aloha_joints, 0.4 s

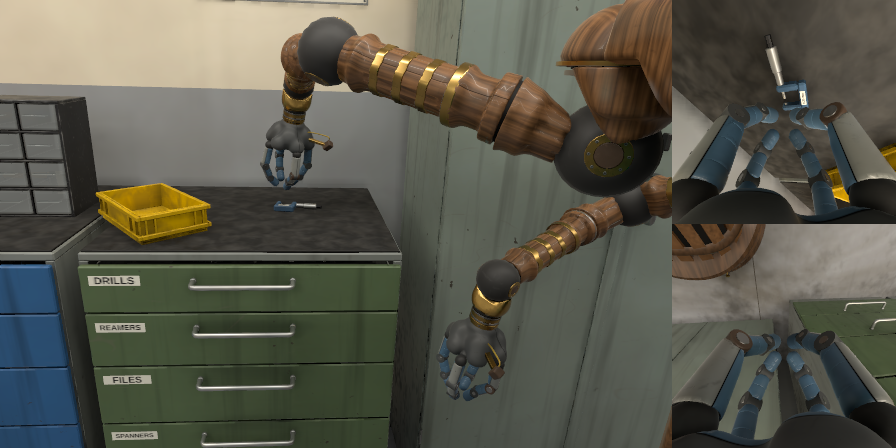R joints -15 68 -109 99 54 -74 78, 336 298 680, 12 12 -99, 70 69 17, 20, tips 0 -20 179, 20 0 179, 0 20 179, -19 0 179. L joints 61 108 -112 64 106 -64 23, 805 702 1037, 25 15 -96, -89 -36 -29, 30, tips 0 25 179, 25 0 179, 0 -24 179, -24 0 179. Torso joints 275. Camera -518 647 1344, 95 -7 -31, -6 -100 3
[1.066, 1.878, -1.953, 1.126, 1.857, -1.118, 0.397, 0.15, 0.000, 0.025, 0.179, 0.025, 0.000, 0.179, 0.000, -0.024, 0.179, -0.024, 0.000, 0.179, -0.254, 1.187, -1.895, 1.732, 0.949, -1.299, 1.364, 0.10, 0.000, -0.020, 0.179, 0.020, 0.000, 0.179, 0.000, 0.020, 0.179, -0.019, 0.000, 0.179, 0.275]

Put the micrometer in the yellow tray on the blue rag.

[1.040, 1.822, -1.910, 1.018, 1.898, -1.222, 0.135, 0.36, 0.000, 0.047, 0.179, 0.047, 0.000, 0.179, 0.000, -0.047, 0.179, -0.048, 0.000, 0.178, -0.254, 1.187, -1.895, 1.732, 0.949, -1.299, 1.364, 0.11, 0.000, -0.020, 0.179, 0.020, 0.000, 0.179, 0.000, 0.020, 0.179, -0.020, 0.000, 0.179, 0.275]
